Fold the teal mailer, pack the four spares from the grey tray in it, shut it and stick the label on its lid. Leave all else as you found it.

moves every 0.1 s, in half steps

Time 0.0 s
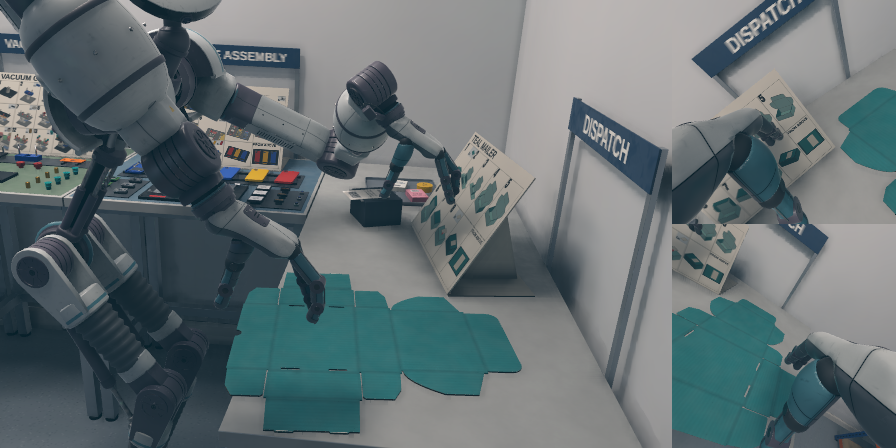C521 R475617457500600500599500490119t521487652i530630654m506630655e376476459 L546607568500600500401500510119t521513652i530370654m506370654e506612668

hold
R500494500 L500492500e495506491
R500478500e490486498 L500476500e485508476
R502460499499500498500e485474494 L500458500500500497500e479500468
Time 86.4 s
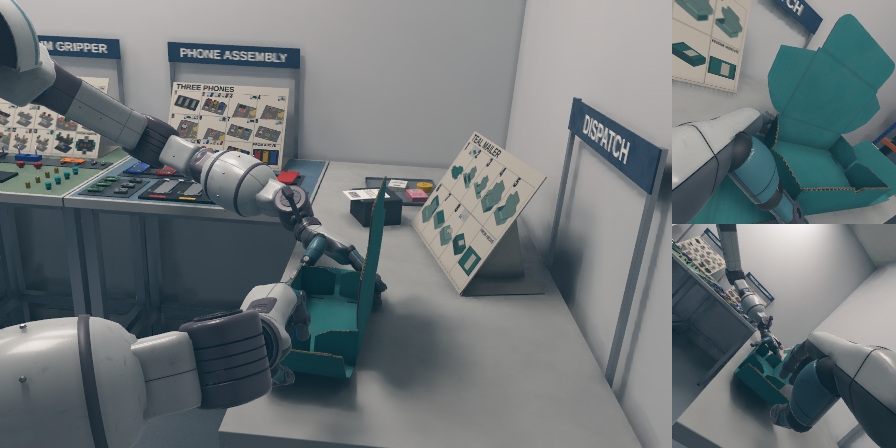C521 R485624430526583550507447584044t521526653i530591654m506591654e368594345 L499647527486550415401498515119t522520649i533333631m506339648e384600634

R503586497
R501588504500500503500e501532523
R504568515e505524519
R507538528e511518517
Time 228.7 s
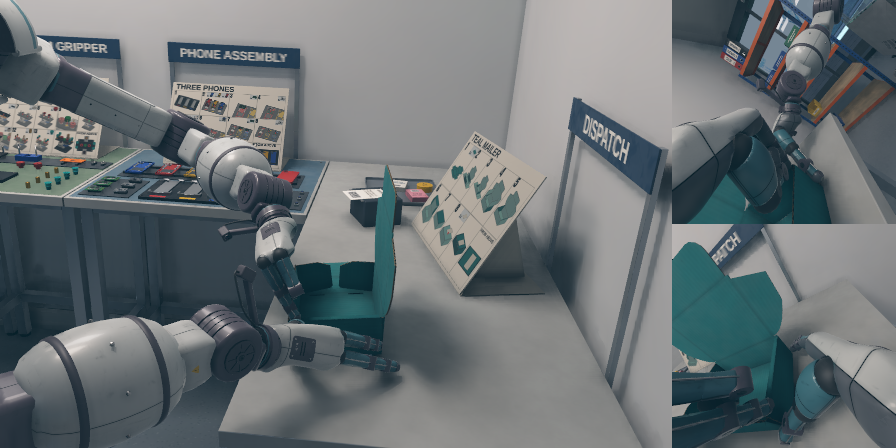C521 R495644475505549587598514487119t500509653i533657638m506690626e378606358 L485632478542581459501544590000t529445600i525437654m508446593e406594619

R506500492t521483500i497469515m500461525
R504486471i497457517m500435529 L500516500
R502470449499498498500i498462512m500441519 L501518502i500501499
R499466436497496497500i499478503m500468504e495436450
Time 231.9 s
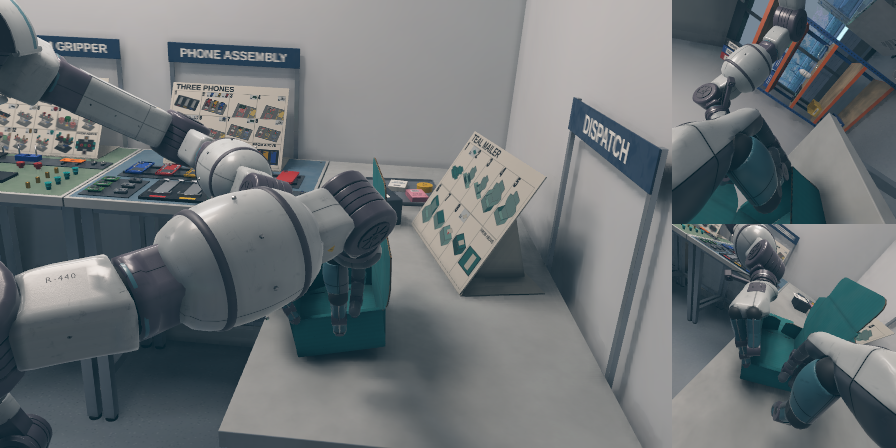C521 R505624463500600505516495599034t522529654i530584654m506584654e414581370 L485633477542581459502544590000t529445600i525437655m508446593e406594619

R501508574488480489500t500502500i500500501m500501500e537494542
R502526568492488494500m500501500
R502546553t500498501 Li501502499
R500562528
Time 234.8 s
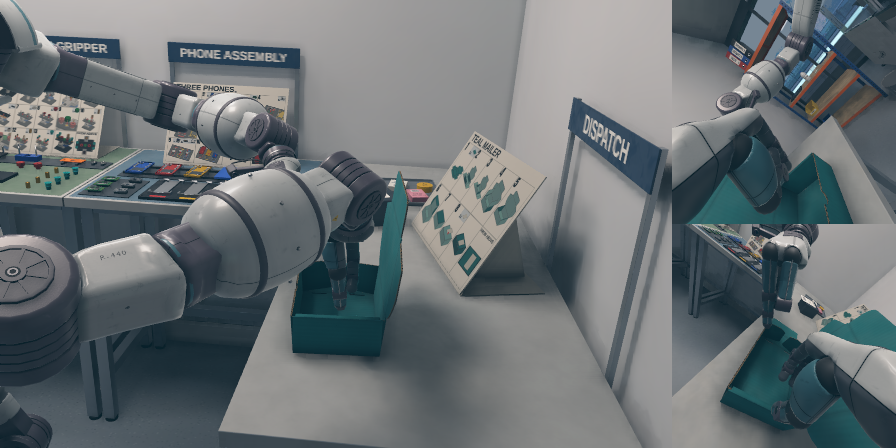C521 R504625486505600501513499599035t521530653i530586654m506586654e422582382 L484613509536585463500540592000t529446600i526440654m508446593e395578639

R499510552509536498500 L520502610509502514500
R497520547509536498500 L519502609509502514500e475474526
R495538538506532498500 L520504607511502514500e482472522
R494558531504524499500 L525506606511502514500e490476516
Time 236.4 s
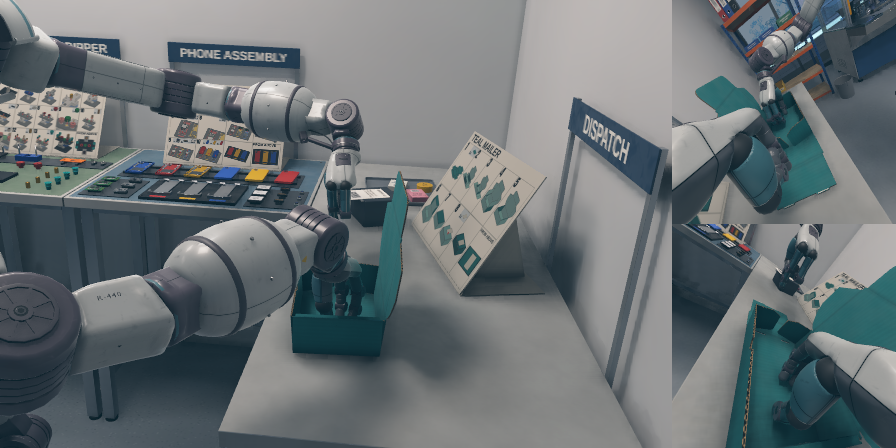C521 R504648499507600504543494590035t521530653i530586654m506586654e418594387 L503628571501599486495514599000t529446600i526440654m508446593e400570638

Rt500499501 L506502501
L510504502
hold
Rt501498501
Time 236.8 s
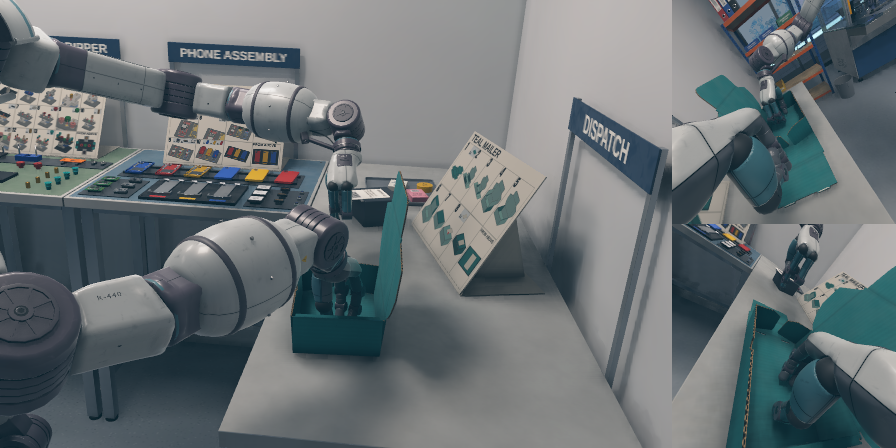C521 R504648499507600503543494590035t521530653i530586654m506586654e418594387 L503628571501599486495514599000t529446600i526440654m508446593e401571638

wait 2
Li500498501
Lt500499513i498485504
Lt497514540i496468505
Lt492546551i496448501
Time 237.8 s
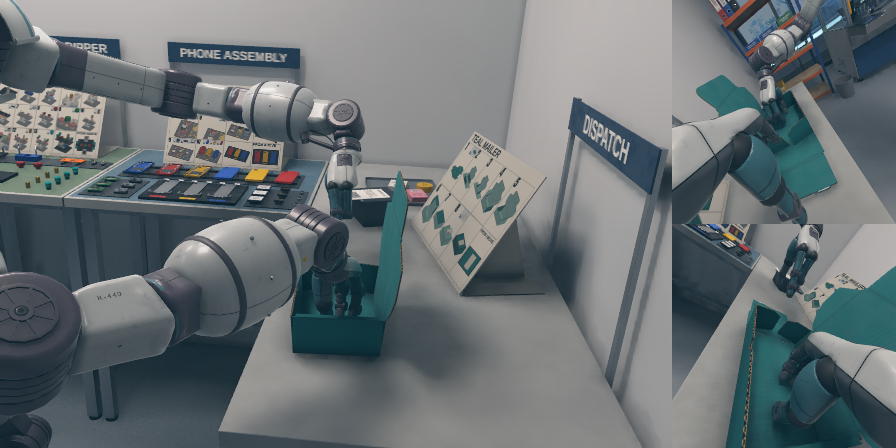C521 R504648499507600504543494590035t521530653i530586654m506586654e418594387 L503628571501599486495514599078t522509653i522375654m508446593e401570638

hold
Rt502498501
Lt500501500
hold
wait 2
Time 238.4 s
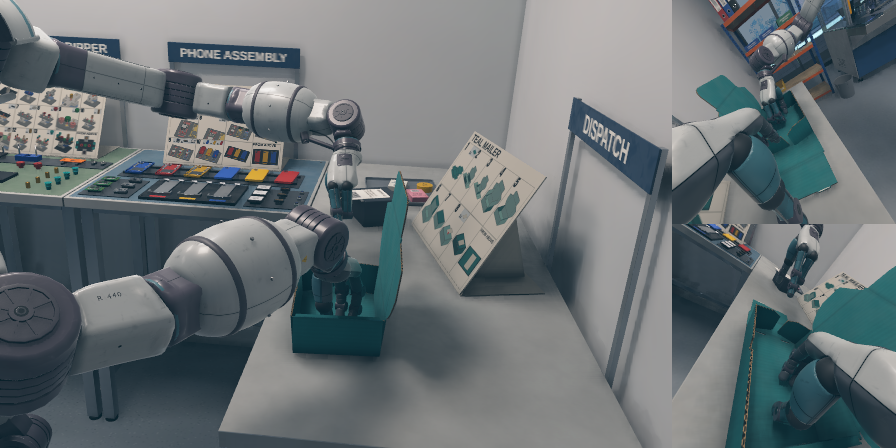C521 R504648499507600504543494590036t521530653i530586654m506586654e418594387 L504628571501599486495514599085t521514652i522372653m508446593e401570638

hold
hold
Rt501498501
Rt501497502
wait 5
Rt502497500
hold
L506504501t500494502i500502501
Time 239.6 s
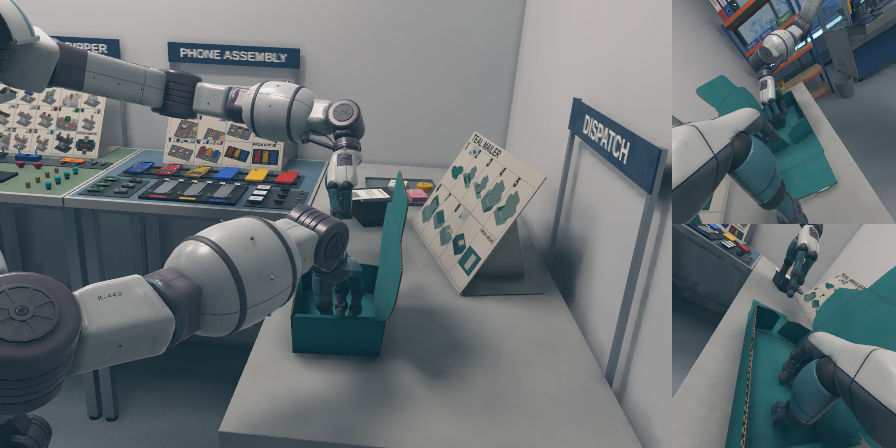C521 R504648499507600504543494590036t521530653i530586654m506586654e418594387 L504628571501599486495514599084t521514652i522373653m508446593e401570638

L506512501t500490501i500506501
L506522501t500488501i500509501
L506528501t500489500i500509500
L508526501t500490500i500509500
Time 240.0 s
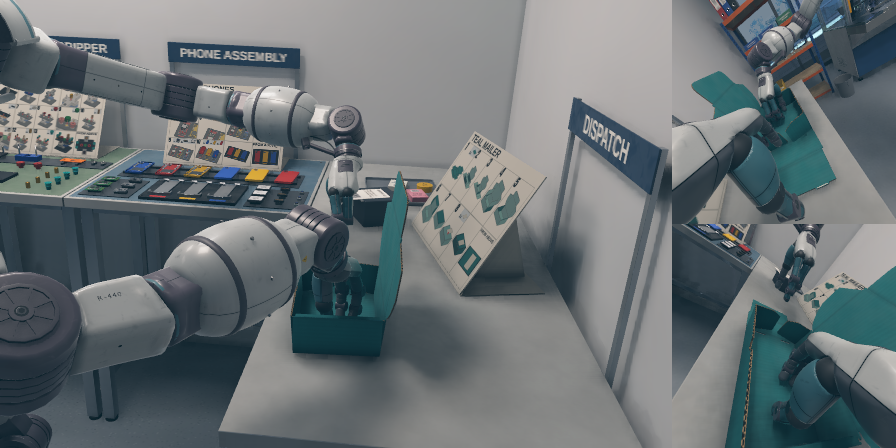C521 R504648499507600504543494590036t521530653i530586654m506586654e418594387 L504632571501599486495514599064t522499653i522384655m508446593e401572637

L507526499t500490500i500510500
Rt501497501 L506528498t500490499i500510500
L507530499t500490494i500510495
L507530499t502489486i501510489
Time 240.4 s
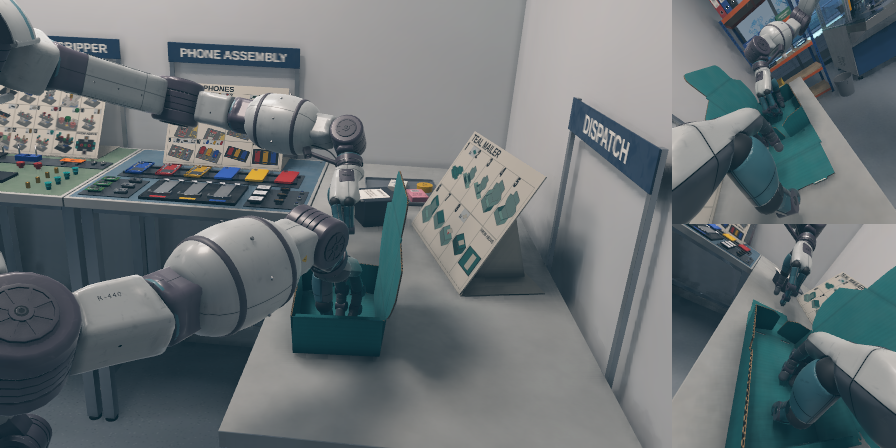C521 R504648499507600504543494590036t521530653i530586654m506586654e418594387 L505638571501599486495514599042t522485650i522399651m508446593e402575635

L506528501500498500500t502490483i502509484
L506526501t501496489i502508486
L504522499t500496493i501503492
L504522499t501496497i500499501e505502496
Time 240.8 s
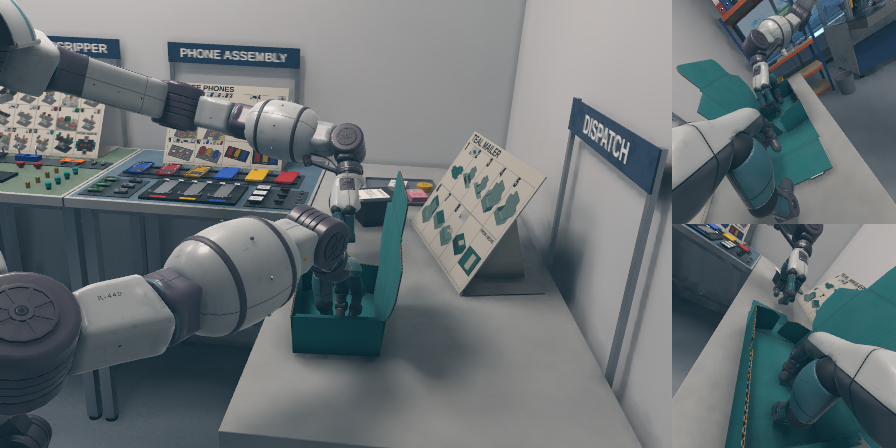C521 R504648499507600504543494590036t521530653i530586654m506586654e418594387 L506642571501599486494514599029t524476634i524408635m508446593e402577634

L503522497t501493497i500501502m500500499e503502497
L502520499t500501500i500502499m500499500e503504497
L502514499t500502502i500501500
Lt500496499i501506496m500500498
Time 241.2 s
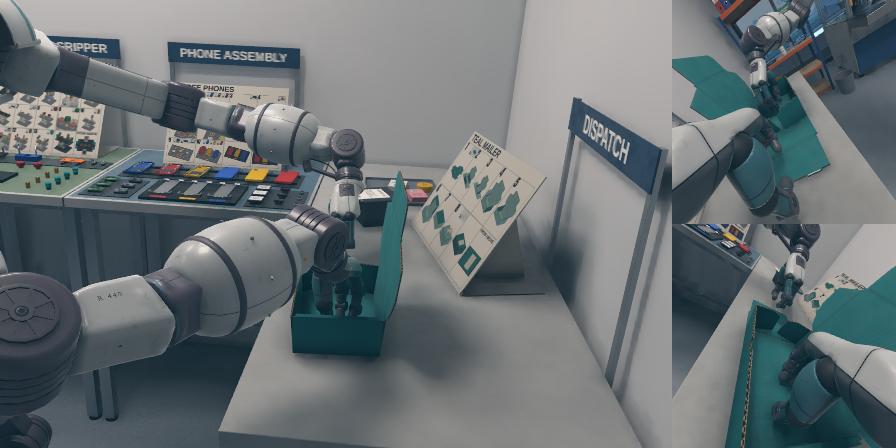C521 R504648499507600504543494590036t521530653i530586654m506586654e418594387 L506645571501599486494514599027t524475634i524409636m508445593e403577633

Lt500499499i500500498m500501500
Lt500498499i500502499
Lt500502500i500498501
hold
L501504502t500502500i500499500
hold
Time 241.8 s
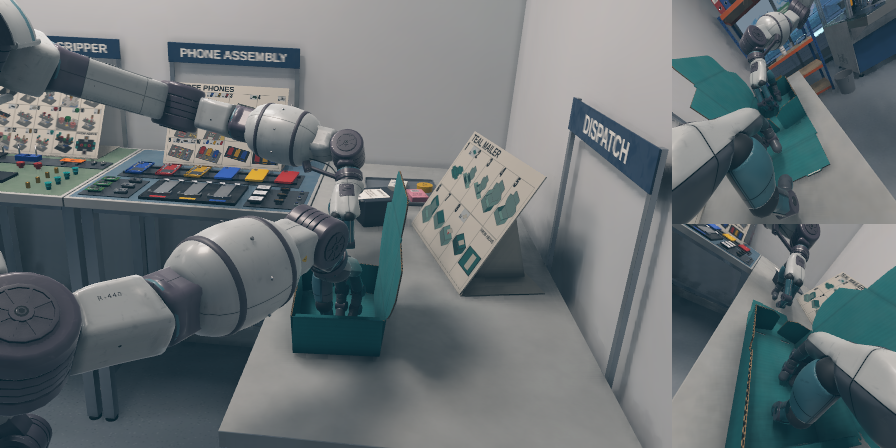C521 R504648499507600504543494590036t521530653i530586654m506586654e418594387 L506645571501599486494514599025t524473633i525410635m509446592e402577633

hold
Rt501497500 L502506499
L500522497
L500540497
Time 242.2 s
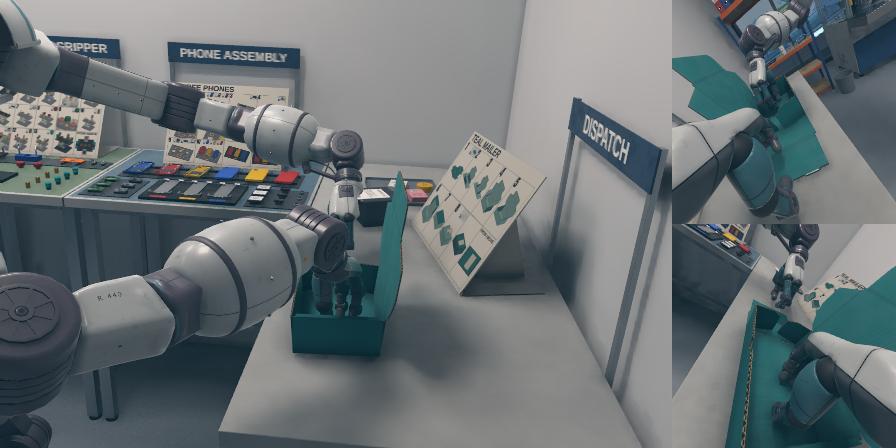C521 R504648499507600504543494590036t521530653i530586654m506586654e418594387 L505646571501599486494514599026t524474633i525410635m509446592e402578633

Rt501497501 L501544494
L502534493
L503520487
L502508483
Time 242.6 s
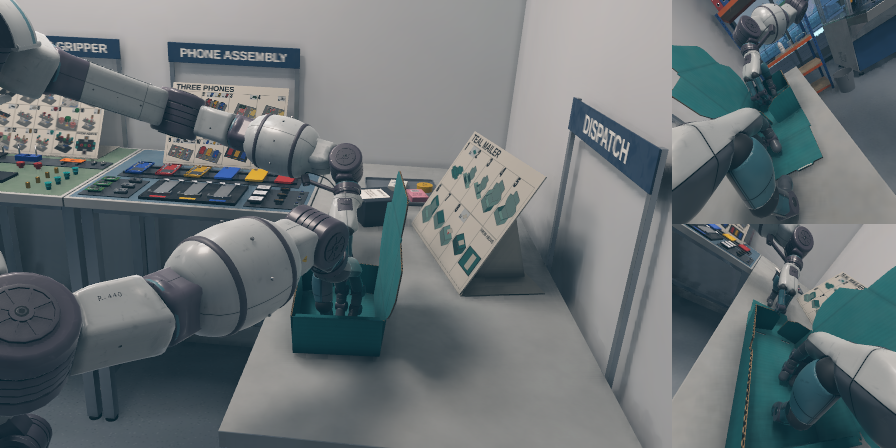C521 R504648499507600504543494590036t521529653i530586654m506586654e418594387 L505654569501599486494514599026t524474633i525410635m509446592e403581631

L500506482t500500501
L502506483
L502506483
L502506483498500501500
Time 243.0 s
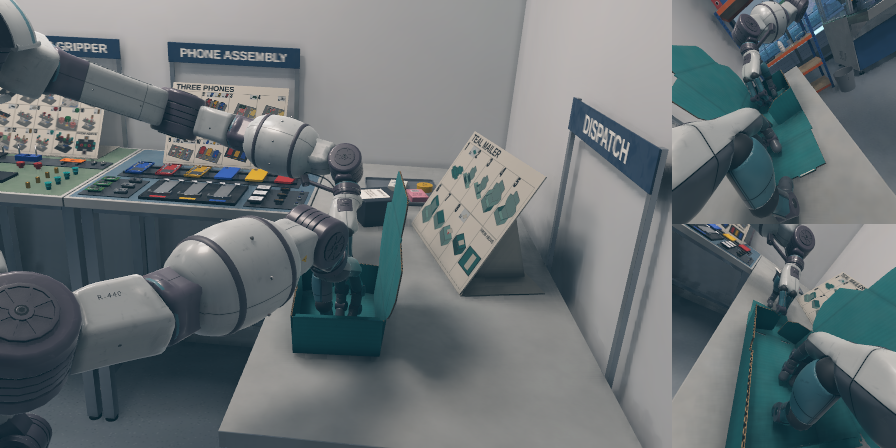C521 R504648499507600504543494590037t521529653i530586654m506586654e418594387 L505653567502599486493514599027t524476634i525410635m509446592e403581631

Rt502499501 L500498484491500502500
L500488487484500500500t501497499
L502480490480500498500e492506506
Rt503503501 L502474490479500499500
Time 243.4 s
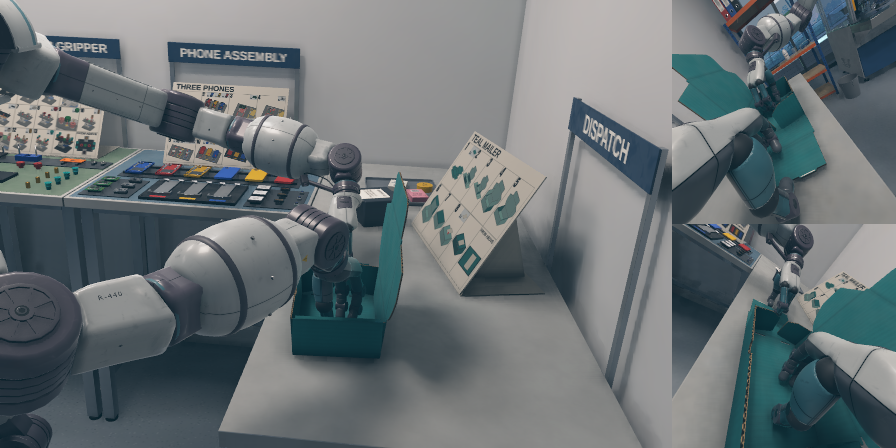C521 R504648498507600503543494590040t520525654i530586654m506586654e418594387 L505651565502598478493522597028t524476635i525410635m509446592e402583631

L503476487482500500500t500495497
Rt505506500 L503476485483502498500
Rt505507500 L502478480484502500500
Rt505508499 L503482482487500500500t500495498
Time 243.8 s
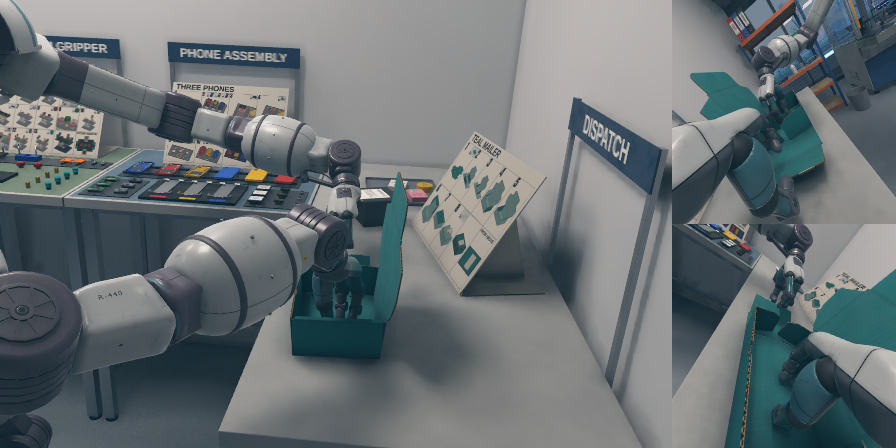C521 R504648498507600503543495590041t519525654i530586654m506586654e418594387 L505645564503595468494533594027t524475633i525410635m509446592e400584632

Rt506509499 L504492505496500501500
Rt506510499 L503504529506500501500
L504520530511500501500t500498500
Rt506509499 L504532520514500501500t500501501e506488501
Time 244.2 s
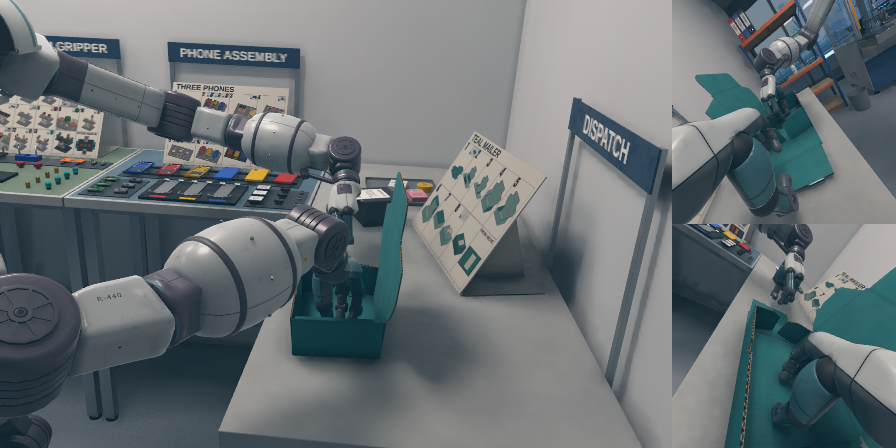C521 R504648498507600503543494590038t521527654i530586654m506586654e418594386 L505644567503595469494532595022t524471632i525410635m509446592e400583632

Rt505509499 L503538510517500502500t500503502
Rt505510498 L504532507520500502500
L500534500520500502500
L503530497517500502500
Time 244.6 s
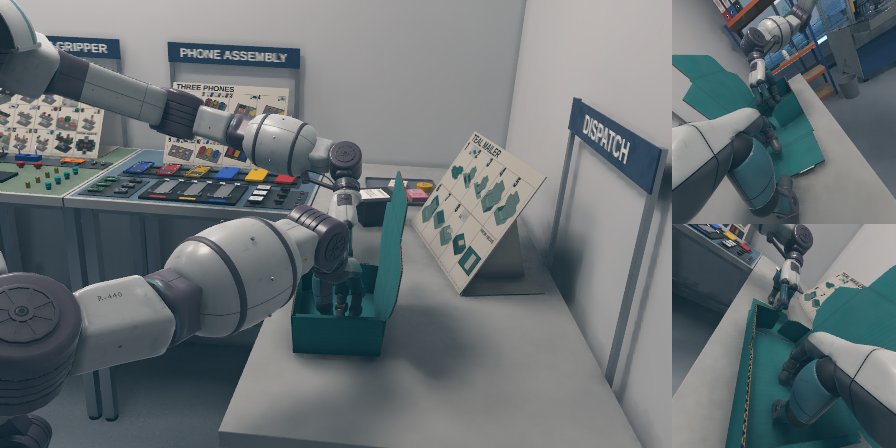C521 R504648498507600503543494590033t523533653i530586654m506586654e418594387 L505651569501598480493520598025t524473633i525410635m509446592e402581632

Rt503504500 L504520499511500501500
Rt503503500
Rt502502500
Rt502501501
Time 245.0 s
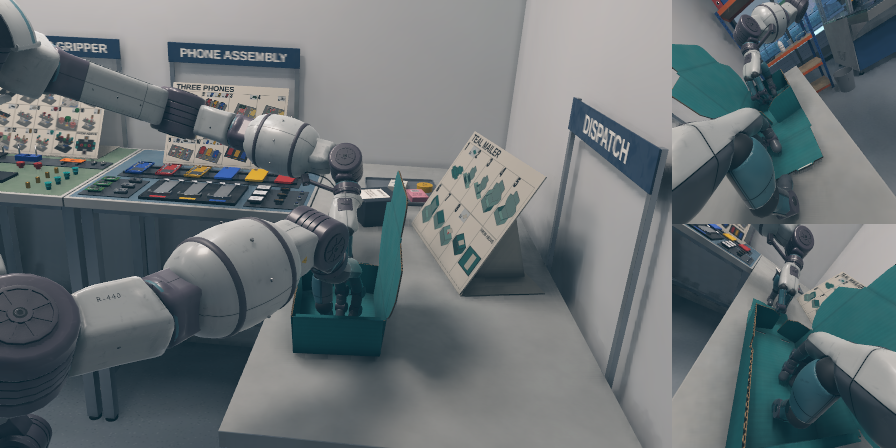C521 R504648498507600504543494590032t523533652i530586654m506586654e418595387 L505653569501599486493514599025t524473633i525410635m509446592e403581631

Rt502500501
L502506496t500501500
Rt502500501 L501506492
Rt501499501 L501506486t500502500
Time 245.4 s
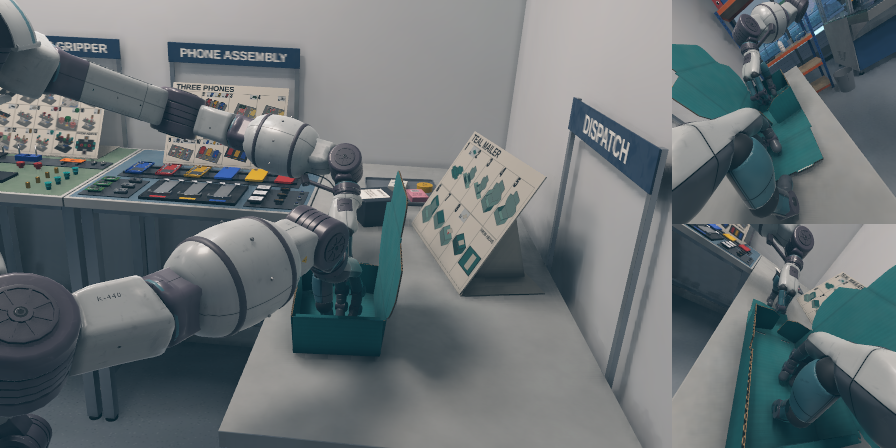C521 R504648498507600504543494590033t522533653i530586654m506586654e418594387 L505654568501599486493514599026t524474633i525410635m509446592e403581631

L501506486
Rt501498500 L503506482
L502504477t500500501
Rt502498500 L502492480t500498501
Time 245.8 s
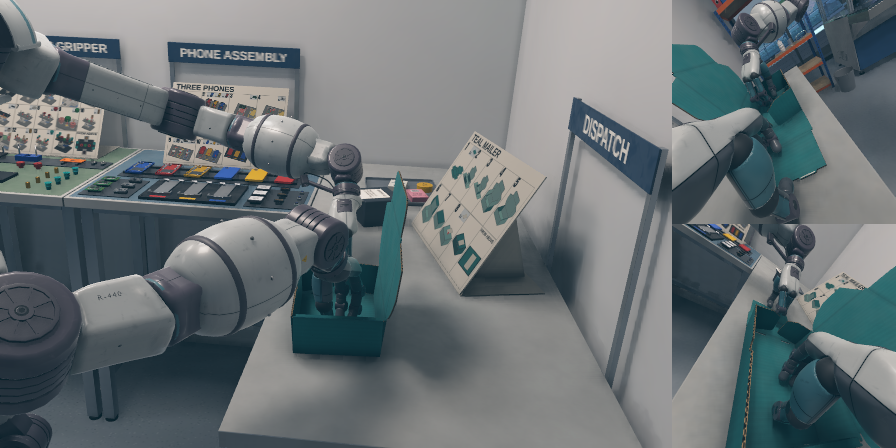C521 R504648499507600503543494590035t521530653i530586654m506586654e418595387 L505653566501599487493513599029t524477634i525410635m509446592e403581631

Rt502499501 L503478485t500497500
L505466483t500496498e504484507
L503460482t500495498e505480506
L502458477t501494497e504482505
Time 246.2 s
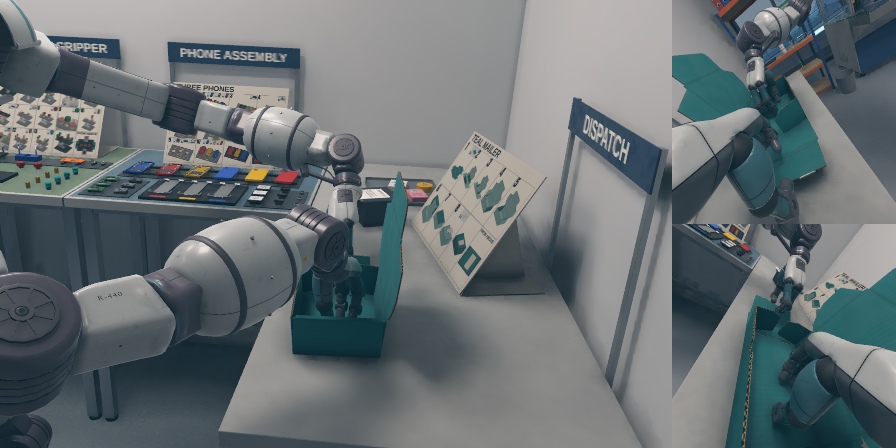C521 R504648499507600503543494590037t520529654i530586654m506586654e418595387 L505645564501599487493514599028t523476634i525410635m509446592e403579632

Rt503502500 L504456471e505484503
L502454462t501495498e508486501
Rt504502500 L501448450e512484498
L504446438e516484492
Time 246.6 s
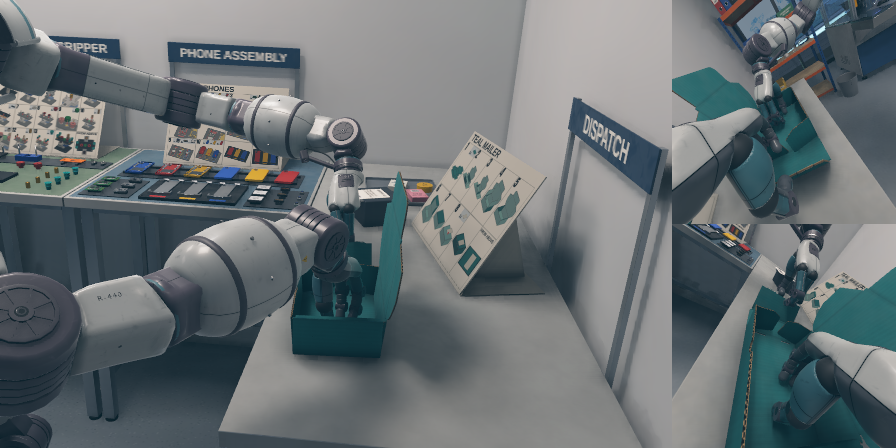C521 R504648498507600503543494590036t521529653i530586654m506586654e418594387 L504636557501599487493514599025t524474633i525410635m509446592e405575633

L505452427e523488484
L504462419e525492480
L503472418e526496479
L501488419e525502474
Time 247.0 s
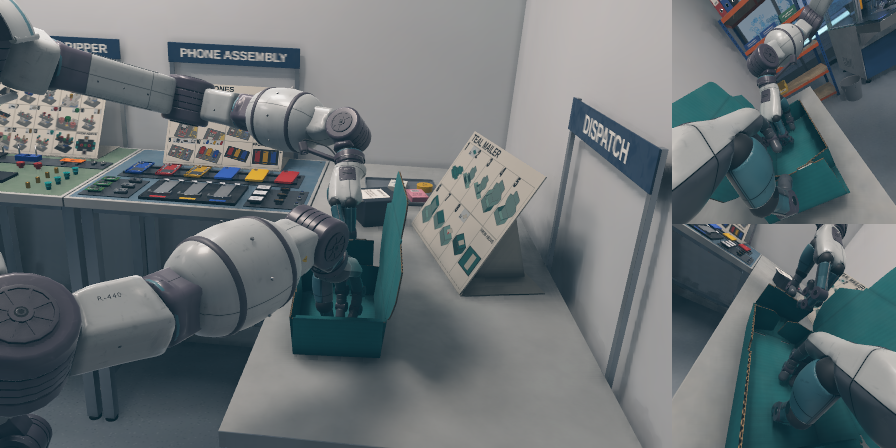C521 R504648498507600503543494590036t521529653i530586654m506586654e418595387 L504627538501599487493513599024t524473632i525410635m509446592e410573629

Rt504502500 L501504425e524506473
L502514442t500499500
L504520463t500500501
L503514482
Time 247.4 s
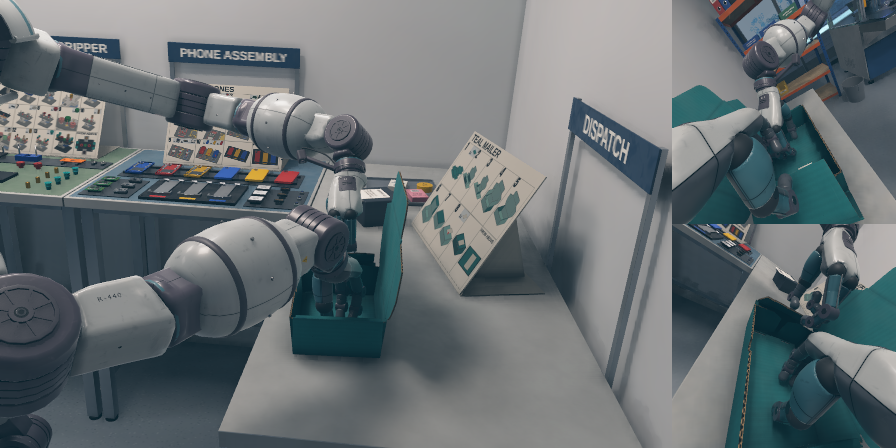C521 R504648498507600503543494590036t521530653i530586654m506586654e418594387 L504629527501599486493514599024t524472633i525410635m509446592e414574624

L503502495
L503462500497500500500t500501500
L502426506496502498500
Rt504503501 L504428540489504496500t500501500e481476531
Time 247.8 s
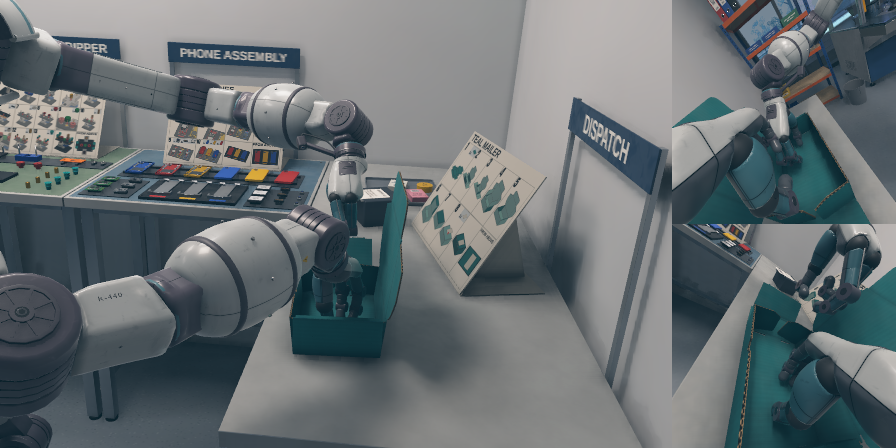C521 R504648498507600503543494590036t522529653i530586654m506586654e418594387 L504621527502599485494515599025t524473633i525410635m509446592e414572625

Rt503503501 L504456581482506494500e461492544
L503480608478506492500e448508547
L501490615475506492500e447514543
Rt503501500 L504492616475506492500e451514535
